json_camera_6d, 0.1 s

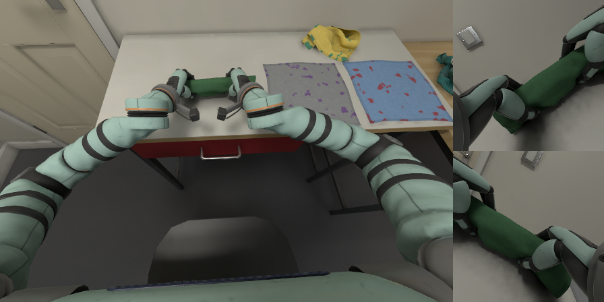R 4 -187 494, -34 -6 94, -3 -100 -7, 10, tips 13 29 105, 18 52 105, 4 50 105. L -97 -183 490, 28 -7 96, 3 100 7, 12, tips 13 -26 105, 18 -50 106, 3 -51 105. Base. Head -3 52. Camera 1243, 1 -41 -91
{"right": {"position": [0.004, -0.187, 0.494], "rotation": [-0.940, 0.048, -0.336, -0.026, -0.997, -0.069], "gripper": 0.010, "thumb": [0.013, 0.029, 0.105], "index": [0.018, 0.052, 0.105], "middle": [0.004, 0.050, 0.105]}, "left": {"position": [-0.097, -0.183, 0.490], "rotation": [0.958, -0.009, -0.285, 0.029, 0.997, 0.068], "gripper": 0.012, "thumb": [0.013, -0.026, 0.105], "index": [0.018, -0.050, 0.106], "middle": [0.003, -0.051, 0.105]}, "base": [0.000, 0.000, 0.000], "head": [-0.058, 0.902]}

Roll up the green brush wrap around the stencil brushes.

{"right": {"position": [0.004, -0.189, 0.496], "rotation": [-0.942, 0.030, -0.335, -0.029, -1.000, -0.007], "gripper": 0.019, "thumb": [0.013, 0.024, 0.105], "index": [0.018, 0.055, 0.105], "middle": [0.003, 0.055, 0.105]}, "left": {"position": [-0.097, -0.186, 0.493], "rotation": [0.959, -0.029, -0.284, 0.030, 1.000, 0.001], "gripper": 0.019, "thumb": [0.012, -0.025, 0.105], "index": [0.018, -0.055, 0.105], "middle": [0.003, -0.054, 0.105]}, "base": [0.000, 0.000, 0.000], "head": [-0.058, 0.902]}
